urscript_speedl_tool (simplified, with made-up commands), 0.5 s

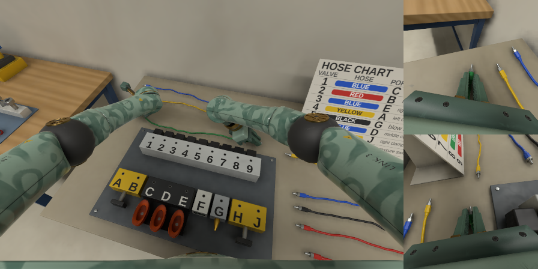R 205 567 396, 70 71 -9, -13 0 -99, 11. L -275 568 557, -49 71 51, 72 0 70, 11. Base. Head 0 53. Camera 583, 0 80 60, 100 0 0

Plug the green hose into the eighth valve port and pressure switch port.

right: speedl(in_tool([-0.001, -0.001, -0.003, 0.00, 0.00, 0.00]), a=5)
right: rq_move(214)
left: speedl(in_tool([0.000, 0.000, 0.000, 0.00, 0.00, 0.00]), a=5)
left: rq_move(255)
set_base([0.000, 0.000, 0.000])
set_head([0.00, 0.00])
